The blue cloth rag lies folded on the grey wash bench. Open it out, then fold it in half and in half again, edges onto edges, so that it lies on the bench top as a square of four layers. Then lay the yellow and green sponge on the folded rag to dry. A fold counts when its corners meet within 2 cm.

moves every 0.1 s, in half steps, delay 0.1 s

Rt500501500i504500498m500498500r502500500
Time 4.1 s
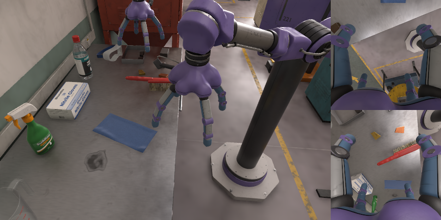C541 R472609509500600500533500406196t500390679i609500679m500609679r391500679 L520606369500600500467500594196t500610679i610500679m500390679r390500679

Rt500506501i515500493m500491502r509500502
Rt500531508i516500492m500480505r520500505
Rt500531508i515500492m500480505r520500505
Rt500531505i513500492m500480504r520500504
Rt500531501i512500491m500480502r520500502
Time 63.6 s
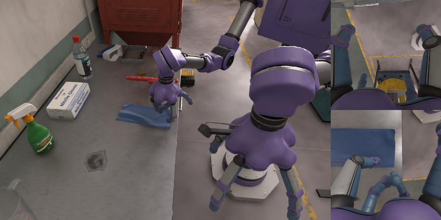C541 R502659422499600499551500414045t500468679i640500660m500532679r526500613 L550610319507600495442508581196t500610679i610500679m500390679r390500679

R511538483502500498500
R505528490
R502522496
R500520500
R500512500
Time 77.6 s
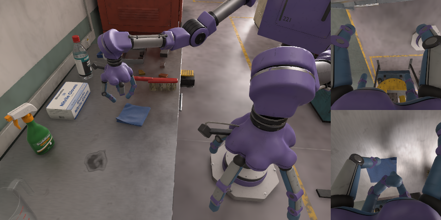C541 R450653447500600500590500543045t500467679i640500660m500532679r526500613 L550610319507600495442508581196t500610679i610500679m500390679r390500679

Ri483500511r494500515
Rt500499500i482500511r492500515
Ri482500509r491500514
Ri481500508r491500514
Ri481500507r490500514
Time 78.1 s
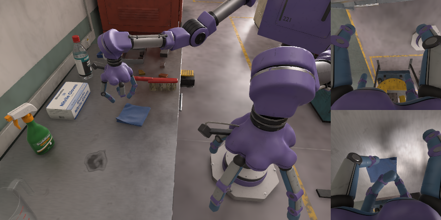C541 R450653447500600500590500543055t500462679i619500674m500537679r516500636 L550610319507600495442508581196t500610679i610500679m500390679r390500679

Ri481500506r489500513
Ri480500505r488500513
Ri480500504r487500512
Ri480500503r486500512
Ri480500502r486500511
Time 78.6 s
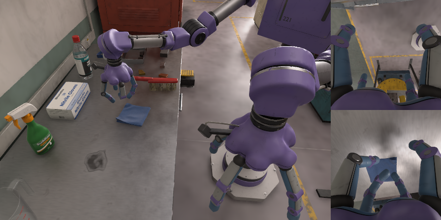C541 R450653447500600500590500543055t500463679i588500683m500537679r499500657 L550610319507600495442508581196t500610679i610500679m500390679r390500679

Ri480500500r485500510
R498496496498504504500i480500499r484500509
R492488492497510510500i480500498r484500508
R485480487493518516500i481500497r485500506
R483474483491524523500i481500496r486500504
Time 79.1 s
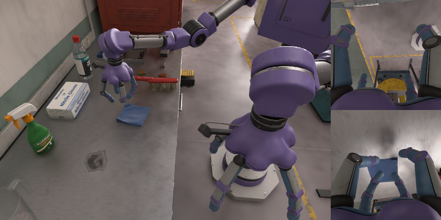C541 R449652446497600499592504540055t500462679i558500684m500537679r476500673 L550610319507600495442508581196t500610679i610500679m500390679r390500679

R485470483489524525500i481500495r487500503
R489470485487524525500i482500494r487500503
R489470487485526523500i482500493r487500502
R493472488483526523500i483500492r487500501
R497474490483524521500i484500491r487500500
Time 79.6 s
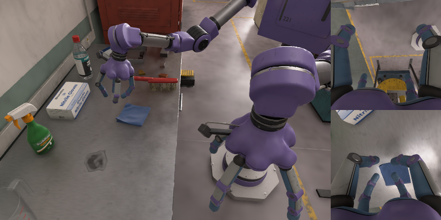C541 R444644442475596493595526517055t500462679i529500676m500537679r456500678 L550610319507600495442508581196t500610679i610500679m500390679r390500679

R502476492483522521500i484500490r489500500
R504474492483524521500i485500490
R508476494481524519500i486500489r496500500
R510476495481524519500i486500488
R512478499481522517500i487500488
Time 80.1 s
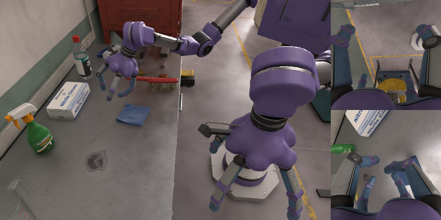C541 R444637439454588486589545491055t500463679i504500661m500537679r441500679 L550610319507600495442508581196t500610679i610500679m500390679r390500679

R516480499479522517500i488500487
R520480501477522517500i489500487
R524482505477522517500i490500486
R526482506475522516500i491500486
R527484510475522516500i492500485
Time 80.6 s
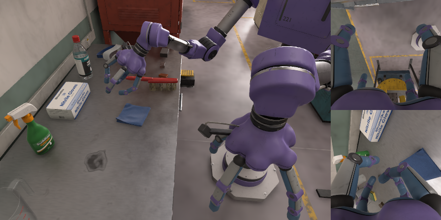C541 R448630439437576481576554464055t500463679i486500641m500537679r440500679 L550610319507600495442508581196t500610679i610500679m500390679r390500679

R529486512475520516500i492500485
R531490516475520514500i493500485
R533492518475520514500i496500487
R537492522473520514500i498500490
R542492528471520514500
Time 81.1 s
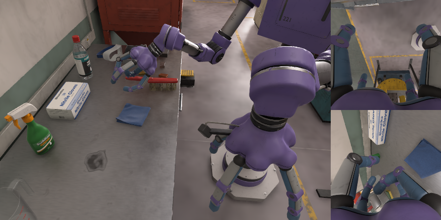C541 R456626442424562479559551438055t500463679i475500619m500537679r440500679 L550610319507600495442508581196t500610679i610500679m500390679r390500679

R542494532473520512500i500500498
R540498532475520512500
R542502536473518512500
R549504541473518512500
R551504549473520512500
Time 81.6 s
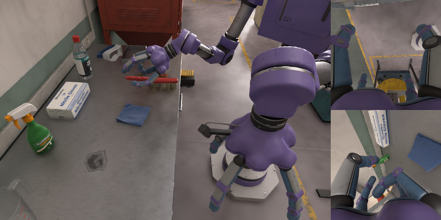C541 R467624450414547479541539417055t500463679i474500613m500537679r440500679 L550610319507600496442508581196t500610679i610500679m500390679r390500679

R555506553471520512500
R560512561471520512500
R564516566473518512500
R566520570475518512500
R566524572477516511500
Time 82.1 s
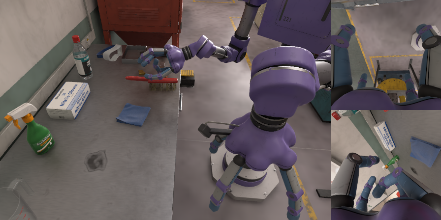C541 R482626465407533485522518404055t500463679i474500613m500537679r440500679 L550610319507600496442508581196t500610679i610500679m500390679r390500679

R566526572481514509500
R568530572484512509500
R568534570488510507500
R570536566490508507500
R561534556494506504500
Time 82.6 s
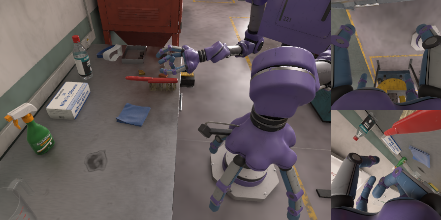C541 R500633484403523491510503401055t500463679i474500613m500537679r440500679 L550610319507600496442507581196t500610679i610500679m500390679r390500679

R549528543
R530518526
R513508511
hold
R498502500498500500500
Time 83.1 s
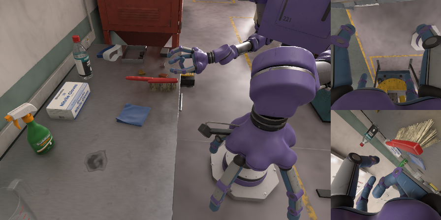C541 R511638494402521493507500400055t500463679i474500613m500537679r440500679 L550610319507600495442508581196t500610679i610500679m500390679r390500679

hold
R500500500
R500502500
R502516500
R502536500
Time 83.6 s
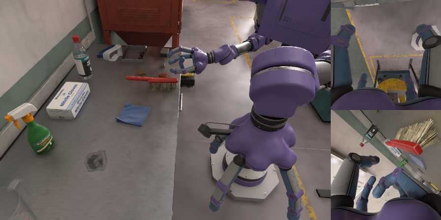C541 R511639494402521493507500400055t500463679i474500613m500537679r440500679 L550610319507600495442508581196t500610679i610500679m500390679r390500679

R504552500
R504560500
R504554500
R502544500
R502536500
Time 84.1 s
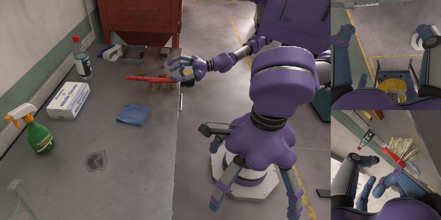C541 R512651493402521493507500400055t500463679i474500613m500537679r440500679 L550610319507600495442508581196t500610679i610500679m500390679r390500679

R502532500
R500528500
R500526500
R500516500
hold
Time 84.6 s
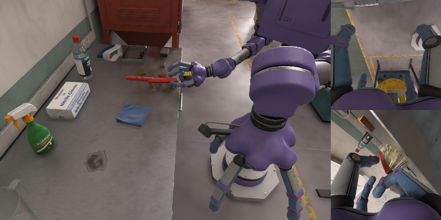C541 R512659494402521493507500400055t500463679i474500613m500537679r440500679 L550610319507600495442508581196t500610679i610500679m500390679r390500679

hold
Rt500512500m500492501
Rt500511503
Rt500511502m500492501
Rt500512500m500492500
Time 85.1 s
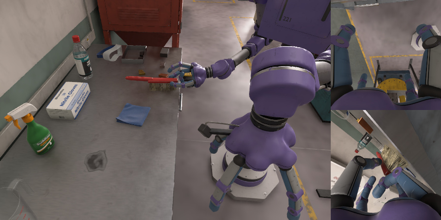C541 R512660494402521493507500400039t500472681i474500613m500531680r440500679 L550610319507600495442508581196t500610679i610500679m500390679r390500679

Rt500514497m500492500
Rt500516496m500492500
Rt500517495m500492500
Rt500519493m500492500
Rt500523488m501492500
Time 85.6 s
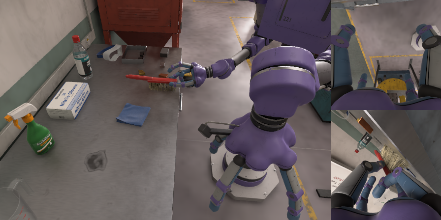C541 R512660493402521493507500400031t500485682i474500613m500535686r440500679 L550610319507600495442508581196t500610679i610500679m500390679r390500679

Rt500522486m502488498
Rt500516487
hold
hold
R500494500
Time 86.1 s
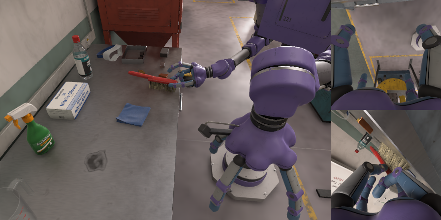C541 R512660494402521493507500400029t500494675i474500613m500543689r440500679 L550610319507600495442508581196t500610679i610500679m500390679r390500679

R500488500
R498478500
R496474500
R492468500
R490464499
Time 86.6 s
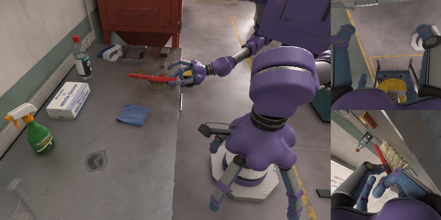C541 R512655494403521493507500400029t500495675i474500613m503543689r440500679 L550610319507600495442508581196t500610679i610500679m500390679r390500679

R490464499
R494470498
R496482500
hold
R500500500500500502500
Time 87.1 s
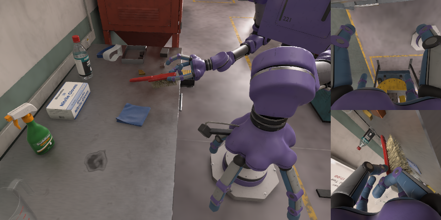C541 R510649493403521493507500400028t500496674i474500613m503544689r440500679 L550610319507600495442508581196t500610679i610500679m500390679r390500679

hold
hold
hold
R502510508500492500500
R505520516500482500500
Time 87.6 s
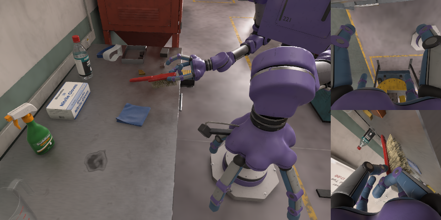C541 R510649493402521493508500400028t500496674i474500613m503544689r440500679 L550610319507600495442508581196t500610679i610500679m500390679r390500679

R505526522500478502500
R505528522500478502500
R505526518500478500500
R503522516500480498500
R503520510500488500500
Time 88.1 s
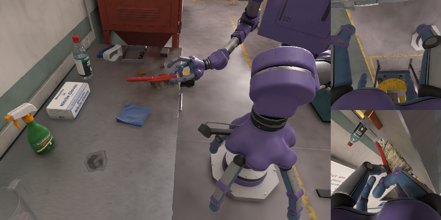C541 R512655498406520473527500404028t500496674i474500613m502544689r440500679 L550610319507600495442508581196t500610679i610500679m500390679r390500679

R500518506
R500516502
R500516500
R500512500
hold
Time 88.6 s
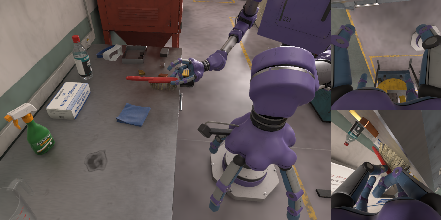C541 R512660499407520470530500405028t500496674i474500613m501544689r440500679 L550610319507600495442508581196t500610679i610500679m500390679r390500679

hold
Rt500490502m500507501
Rt500489500m500508499
Rt500489500
R500500500502500498500t500489499m499508499
Rt500485501m499508498
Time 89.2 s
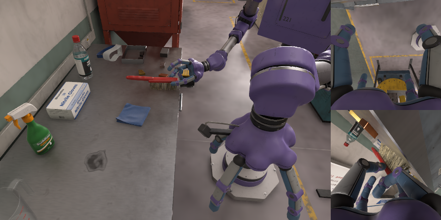C541 R512660499407520470530500405044t500486674i474500613m501550689r440500679 L550610319507600495442508581196t500610679i610500679m500390679r390500679

Rt500482504m500508498
Rt500478505m500508498
Rt500484504m500508498
Rm500508498
Rm500508497
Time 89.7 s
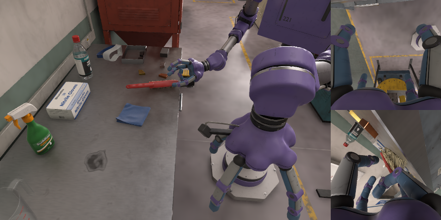C541 R512660499407521470530500405083t500459678i474500613m500561686r440500679 L550610319507600495442508581196t500610679i610500679m500390679r390500679

hold
Rm500501498
Rm500495498
Rm500493498
R500494498m500493498
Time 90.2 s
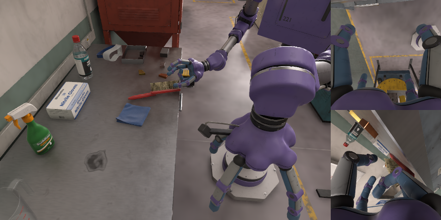C541 R512660499407521470530500405092t500456679i474500613m500567682r440500679 L550610319507600495442508581196t500610679i610500679m500390679r390500679

R502486494m500493498
R503478490m500495498
R503476490
R503476488
R503478488
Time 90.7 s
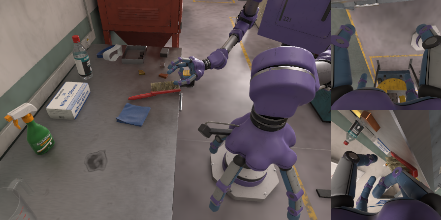C541 R512656497407521470530500405083t500456679i474500613m500558679r440500679 L550610319507600495442508581196t500610679i610500679m500390679r390500679

R507474482
R509472475
R510466467
R512462461
R512462463
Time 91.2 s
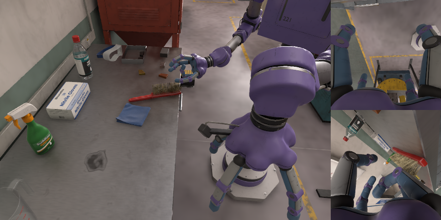C541 R514649491407521471530500405082t500456679i474500613m500557679r440500679 L550610319507600495442508581196t500610679i610500679m500390679r390500679

R512468469
R507478478
R503490490
hold
hold
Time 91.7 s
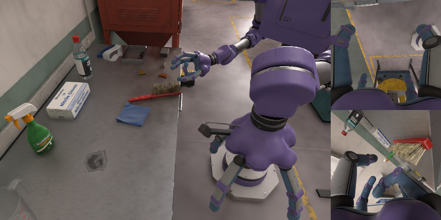C541 R516642484407521471530500405082t500456679i474500613m500557679r440500679 L550610319507600495442508581196t500610679i610500679m500390679r390500679

hold
Rm500488500r485500500
R500500500
Rm500490500r488500500
hold
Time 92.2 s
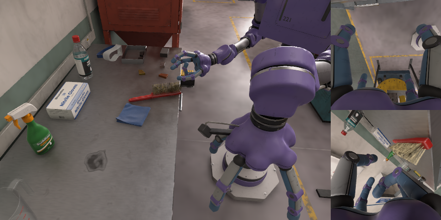C541 R516642485407521470531500405074t500456679i474500613m500549679r430500679 L550610319507600495442508581196t500610679i610500679m500390679r390500679

hold
hold
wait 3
R500520492498502506500
R499542482497504510500
R501558476495506510500
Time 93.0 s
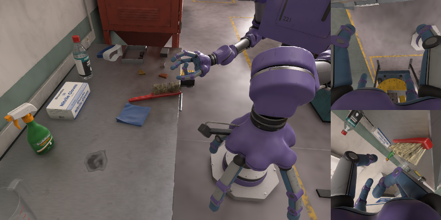C541 R516643484406519471530500405070t500456679i474500613m500545679r426500679 L550610319507600495442508581196t500610679i610500679m500390679r390500679

R501562480497504510500
R501566488498502506500
R500564494
R500556498
R500548500
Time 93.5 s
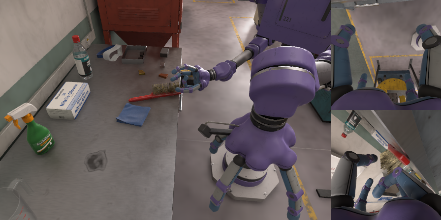C541 R516659480404512474526500404070t500456679i474500613m500545679r426500679 L550610319507600495442508581196t500610679i610500679m500390679r390500679

R502536502
R500528500
R500522500
R500520500
R500512500
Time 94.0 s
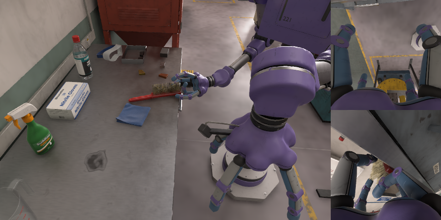C541 R516668480404512474527500404070t500456679i474500613m500545679r426500679 L550610319507600495442508581196t500610679i610500679m500390679r390500679

hold
hold
hold
Rt500514501m500492501
hold
Rt500516499m500492501
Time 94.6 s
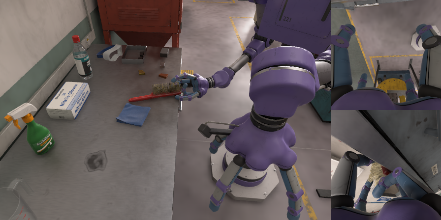C541 R516670480404512474527500404065t500459680i474500613m500544680r426500679 L550610319507600495442508581196t500610679i610500679m500390679r390500679

Rm500491500
Rt500505499m500490499
Rm500489498
hold
Rm500495499
